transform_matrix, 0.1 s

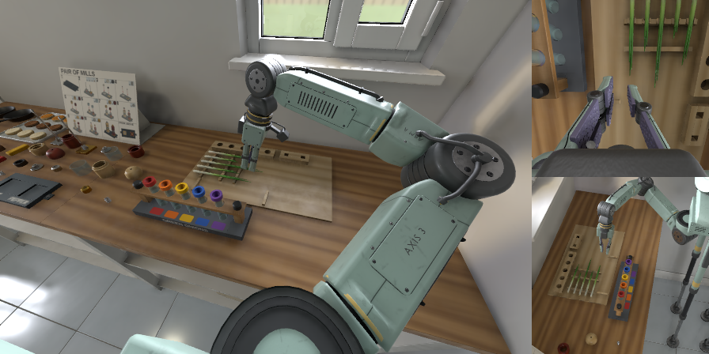R 639 174 136, -1 21 -98, 100 1 -1, 20. Base. Camera 235 20 500, 68 18 -71, 25 -97 0
matrix: -0.008 1.000 -0.011 0.639 0.979 0.010 0.205 0.174 0.205 -0.009 -0.979 0.136; gripper: 0.020
base: 0.000 0.000 0.000

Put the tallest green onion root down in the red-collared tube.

matrix: 0.000 1.000 -0.003 0.676 0.959 0.001 0.283 0.210 0.283 -0.003 -0.959 0.114
